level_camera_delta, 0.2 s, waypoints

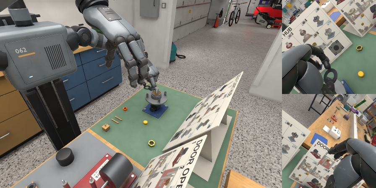R -40 149 319, 0 100 0, 78 0 -63, 96, tips 17 -13 122, 29 106 123, 6 107 125, -18 107 121. L 34 376 592, 1 100 -2, -69 2 72, 16, tips 17 -24 108, 26 -69 109, 6 -45 64, -14 -42 56. Camera 554, 0 57 82, 100 0 0

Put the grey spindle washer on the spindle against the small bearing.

R500500500 L535502531501494500485t501494498i500505498m500500500r500500500
